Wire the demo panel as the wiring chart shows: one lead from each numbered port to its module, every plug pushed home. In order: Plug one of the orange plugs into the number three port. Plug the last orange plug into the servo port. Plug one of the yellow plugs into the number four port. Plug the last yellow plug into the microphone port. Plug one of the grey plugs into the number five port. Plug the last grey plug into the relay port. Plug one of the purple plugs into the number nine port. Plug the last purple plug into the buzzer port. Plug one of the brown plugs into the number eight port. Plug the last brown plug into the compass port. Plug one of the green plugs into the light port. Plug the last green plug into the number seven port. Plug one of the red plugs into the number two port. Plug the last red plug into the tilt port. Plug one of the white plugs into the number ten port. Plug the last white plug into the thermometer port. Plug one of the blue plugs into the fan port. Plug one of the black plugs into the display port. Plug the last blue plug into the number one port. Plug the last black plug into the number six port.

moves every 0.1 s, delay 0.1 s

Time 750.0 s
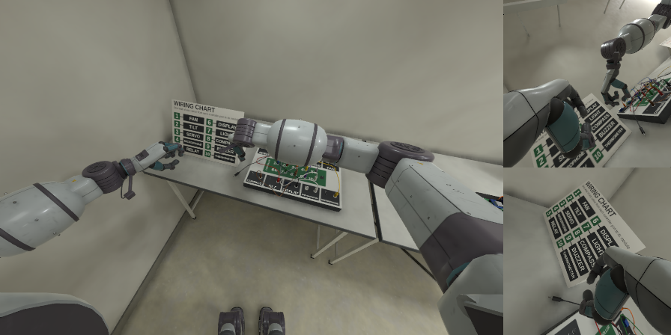C551 R481650391508600503462500593005t524540633i526577635m508554593e596588323 L422629369547571552448570451006t524461633i527423635m509446593e334586233 E500551

R499539500497502508500e502522486 L471492478e491477476
R501535500498501505500e501518489 L474494480499500499500e493478479
R501524499500501503500e501512493 L483497487e495484487
R501512500 L493499495
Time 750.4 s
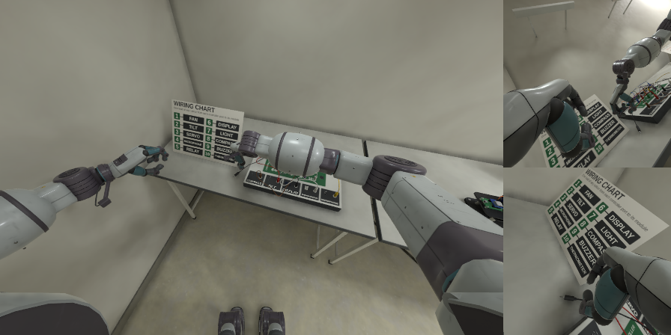C551 R479665391498600498464501593005t524540633i526577635m508554593e596596319 L411626361550571550450571450006t524461633i527423635m509446593e330576223 E500551

hold
R501503500
R500501500
hold
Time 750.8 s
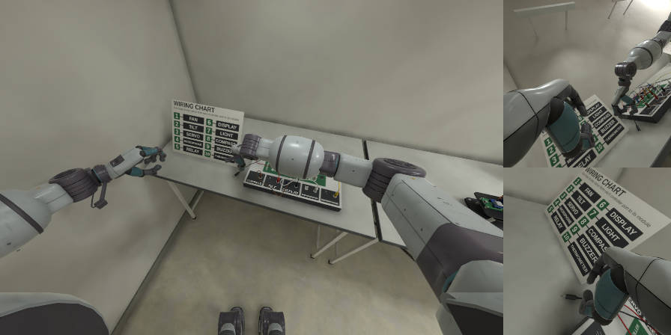C551 R479667391497600499465500594005t524540633i526577635m508554593e596598318 L410626360550571550450571450006t524461633i527423635m509446593e329574222 E500551

hold
hold
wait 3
L499500500
L499501500
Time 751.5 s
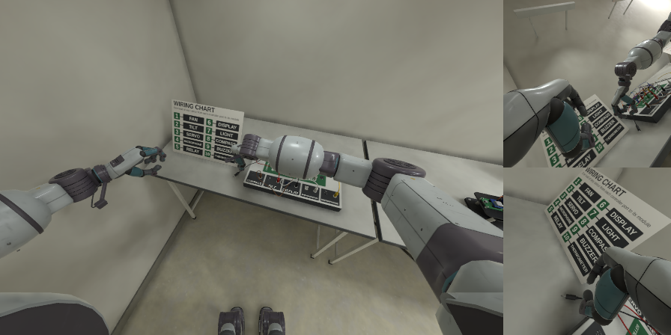C551 R479666391497600499465500594005t524540633i526577635m508554593e596598318 L410626360550571550450571450006t524461633i527423635m509446593e329574222 E500551

hold
hold
hold
R499517497500499500500t500496500i500503500
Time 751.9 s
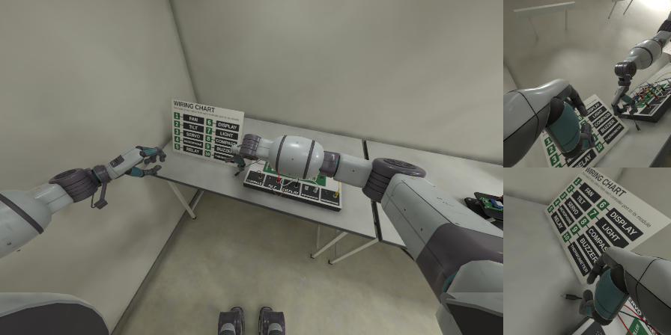C551 R479666391497600499465500594005t524540633i526577635m508554593e596598318 L410626360550571550450571450006t524461633i527423635m509446593e330574222 E500551

R497532495t500495500i500504500
R497539494i499503500
R498530497
R499522499501499501500e497508496
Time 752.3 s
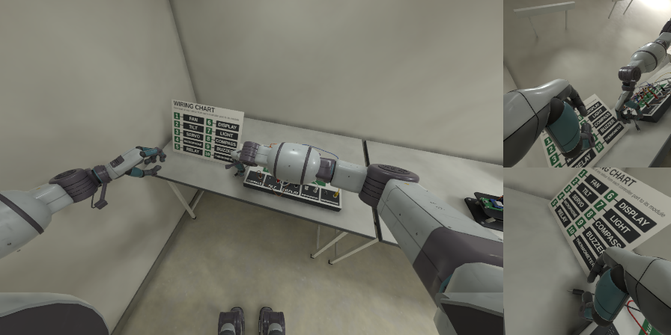C551 R479676390497600499464500593011t524536633i526581635m508554593e594603315 L410626360550571550450571450006t524461633i527423635m509446593e330574222 E500551

R499517499e498505497
R500509500
R500504500
hold
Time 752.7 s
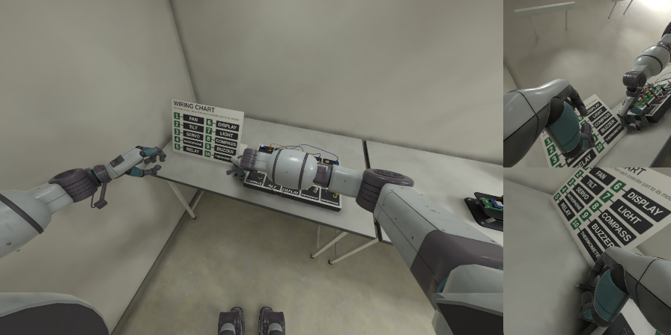C551 R478683390496600500463499593012t524535633i526581635m508554593e593606314 L410626360550571550450571450006t524461633i527423635m509446593e329574222 E500551

hold
hold
R498500499
R497500498
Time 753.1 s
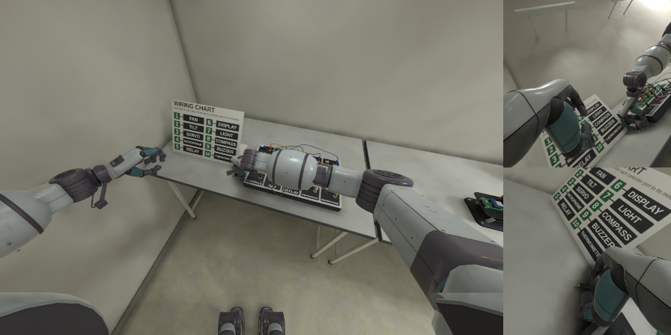C551 R478684390496600500463499593012t524535633i526581635m508554593e593606314 L410626360550571550450571450006t524461633i527423635m509446593e330574222 E500551

R497499498
hold
hold
hold
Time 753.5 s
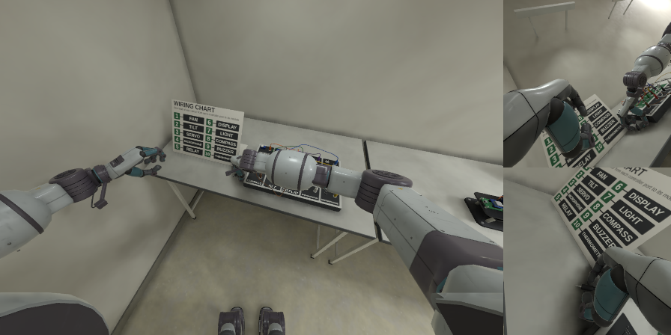C551 R477684389496600500463499593012t524535633i526581635m508554593e592606314 L410626360550571550450571450006t524461633i527423635m509446593e330574222 E500551

Rt500502500i500498500
Rt500505500i501495500
hold
Ri501495500
Ri500495500
Rt500502500i500495500
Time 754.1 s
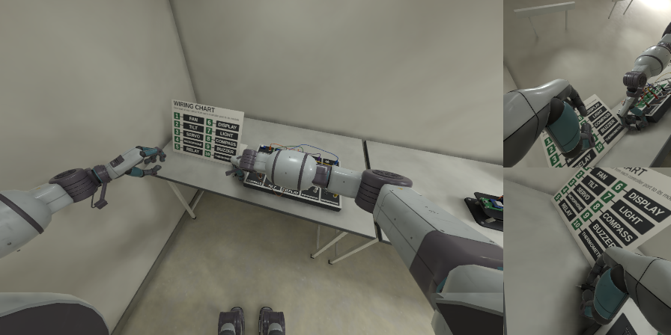C551 R477684389496600500463499593005t524540633i527576635m508554593e592606314 L410626360550571550450571450006t524461633i527423635m509446593e330574222 E500551

Rt500503500i501495500
Rt500504500i501495500
Rt500501499i500499499
Rt500504497i500496497m500500497
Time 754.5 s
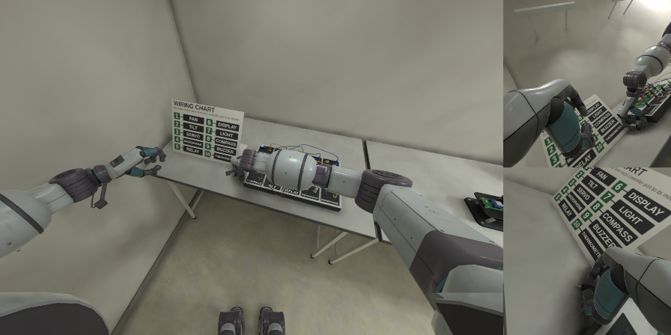C551 R477684389496600500463499593001t524542634i527571636m508554593e592606314 L410626360550571550450571450006t524461633i527423635m509446593e330574222 E500551

Rt501508496i501492495m500499496
Rt501509496i502491495m500500496
Rt501510497i502491496m500500496
Ri502491496m500500496
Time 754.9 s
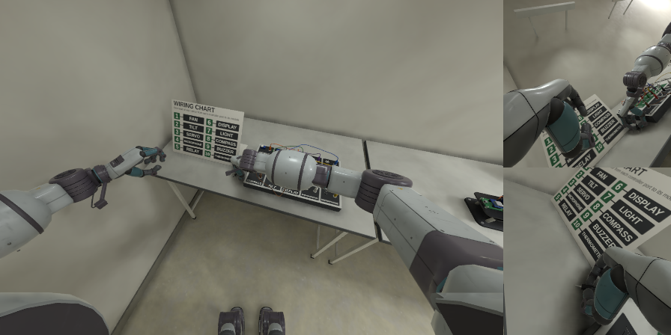C551 R477684389496600500463499593000t524543632i527570635m508554589e592606314 L410626360550571550450571450006t524461633i527423635m509446593e330574222 E500551

Rm500500496
Rm500500496
hold
Rt502509496i501490495m500500496
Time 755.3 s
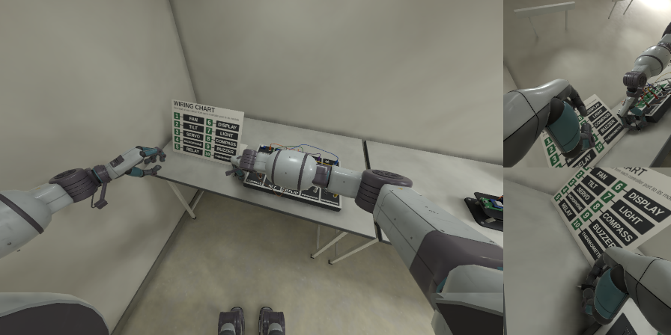C551 R477684389496600500463499593000t524543633i528570635m508554584e592606314 L410626360550571550450571450006t524461633i527423635m509446593e330574222 E500551

R500496500
R500491500
R500485500m500501498
R499481500
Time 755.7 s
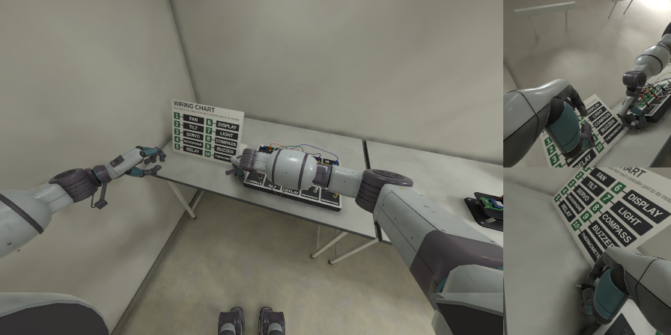C551 R477682389496600500463499593000t524543633i527570635m508554580e593606314 L410626360550571550450571450006t524461633i527423635m509446593e330574222 E500551

R499477501
R500477500e504488506
R500484499
R500492500
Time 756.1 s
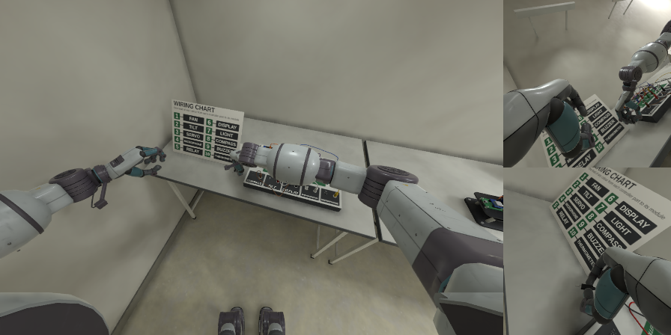C551 R477673389496600500463499593000t524543633i527570635m508555579e595602316 L410626360550571550450571450006t524461633i527423635m509446593e330574222 E500551

hold
R500498501
R500499500
hold
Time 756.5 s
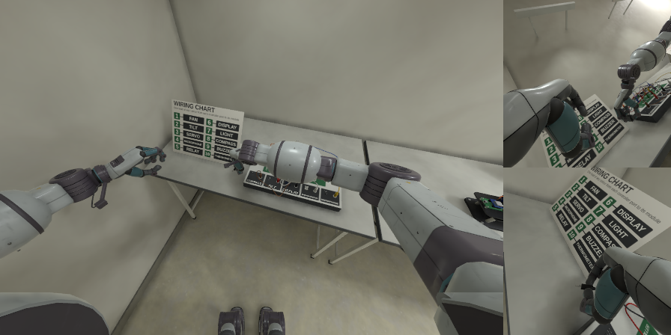C551 R477671389496600500463499593000t524543633i527570635m508555579e595601316 L410626360550571550450571450006t524461633i527423635m509446593e330574222 E500551

R500498500500500499500 L502500501
R503483500502501496500 L511500506500502503500
R506465500504501493500 L520501511500504506500e501502520
R510453500506502489500 L525500514501505507500e502505524
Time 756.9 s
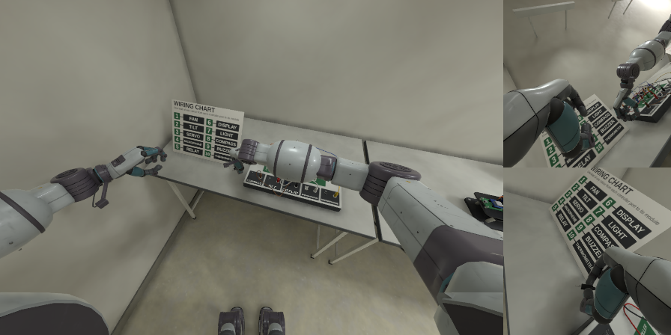C551 R478669389498600501463499593000t524543633i527570635m508555579e595600317 L411627361550571549448570451006t524461633i527423635m509446593e330574224 E500551

R514451500506503486500e501472516 L525502513501505507500e503506523
R521458499507504485500e502473514 L522501512501505507500e501501524
R528463501507504484500 L519500511501505507500
R534475500507504483500 L519501509501505506500
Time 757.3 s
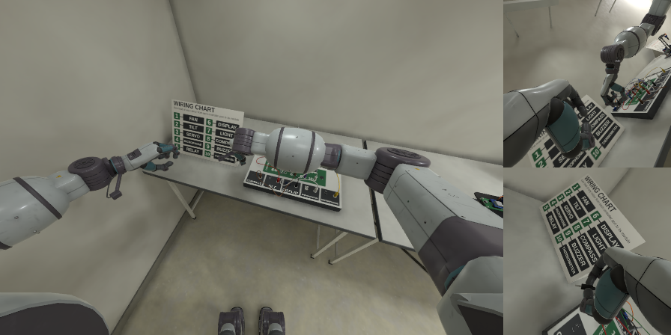C551 R484650389515598510467495594000t524543633i527570635m508555579e597590322 L421627366545576547438565456006t524461633i527423635m509446593e331576234 E500551

R538483500507503483500 L519501509502505506500
R540490500507504484500e510485502 L518500509502506506500
R541493500506505483500e510486501 L517500509502506505500
R540497500506505483500e508489501 L516501509502506504500
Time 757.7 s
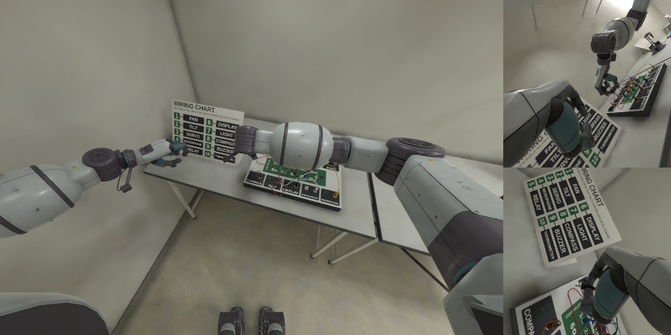C551 R500642390536591519471492595000t524543633i527570635m508555579e601583323 L429628370542578546429560462006t524461633i527423635m509446593e332576243 E500551

R540500500506504483500e508491499 L515501509502506504500
R542503500506504483500e509493498 L515501508502506504500
R543505500506505483500e509495497 L516499508503507504500
R541518500506505484500e504503497 L516501507502507503500
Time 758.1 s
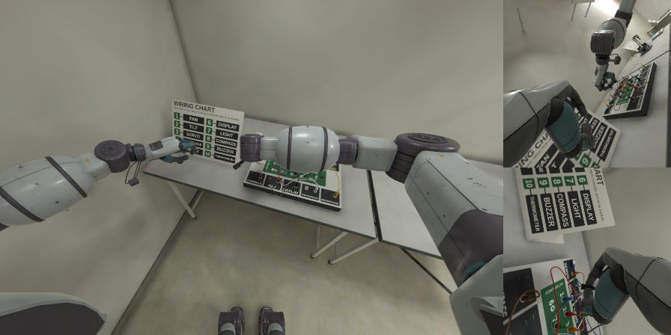C551 R518641390557579524474489596000t524543633i527570635m508555579e605579323 L435628374541579545423557471006t524461633i527423635m509446593e334578250 E500551

R536530500506505484500e499510497 L515501508503507503500
R522541499505505486500e488517500 L514501509503506502500
R508545499504504489500e478522502 L514501508503506501500
R498541498502502493500 L513501508502507501500
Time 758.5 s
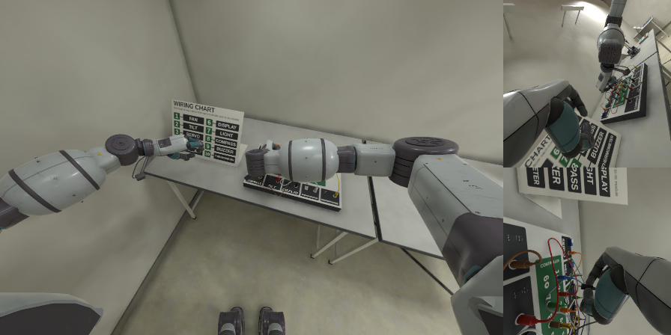C551 R533651390574563525479486597000t524543633i527570635m508555579e604582322 L442628377542579544418554481006t524461633i527423635m509446593e337583257 E500551

R496531497 L513501507503507501500
R498518498 L514500507503507500500
R500509498 L515501507503506500500
L515500508503506499500
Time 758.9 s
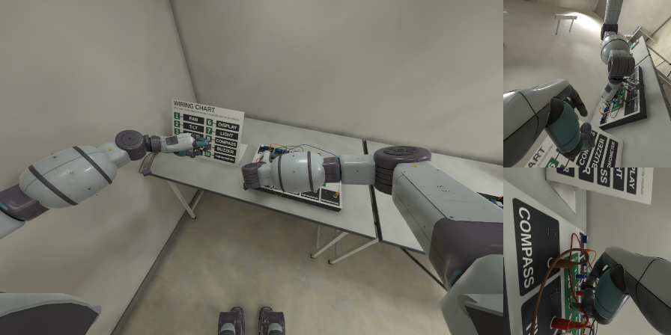C551 R532664389578558524480486597000t524543633i527570635m508555579e599590321 L447629380546578543416554491006t524461633i527423635m509446593e342588262 E500551

L514502507503506499500
R500501500 L513501507503507499500
L513501508503507498500
L514501508503506498500
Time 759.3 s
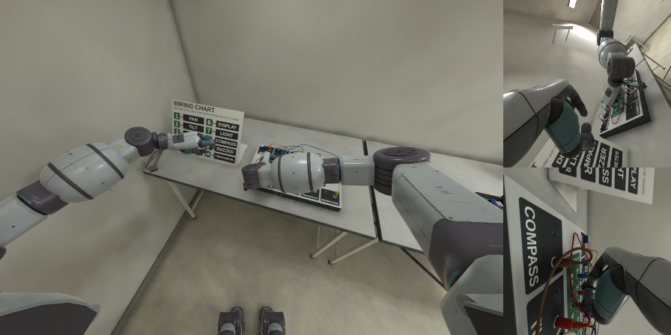C551 R532664389578558525480486597000t524543633i527570635m508555579e598590321 L453629383551575542417555501006t524461633i527423635m509446593e347593268 E500551

L515502507503506497500
L514500507503506497500
L514501507502506496500
L514501508502506496500
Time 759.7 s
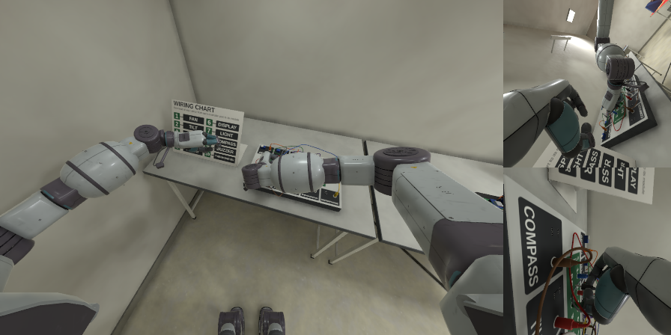C551 R532664389578558525480486597000t524543633i527570635m508555579e598590321 L459629386557571540420558511006t524461633i527423635m509446593e352599273 E500551

L514502508503505495500
L514501508503505495500
L515501508502505495500
L515500508502505495500
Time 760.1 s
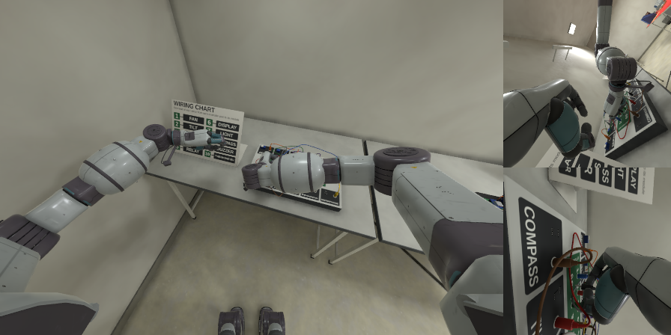C551 R532664389578558525480486597000t524543633i527570635m508555579e598590321 L466630389565566538425563519006t524461633i527423635m509446593e360605278 E500551

L515502508502505494500
L515502509502504493500
L516502509502504493500
L517501509501504493500
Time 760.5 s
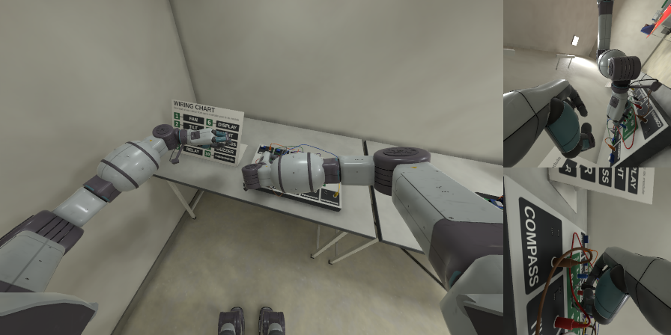C551 R532664389578558525480486597000t524543633i527570635m508555579e598590321 L472630392573559535432569526006t524461633i527423635m509446593e368611283 E500551

L517501509501504493500
L517501510501503493500
L518502510501503492500
L520502511501503492500
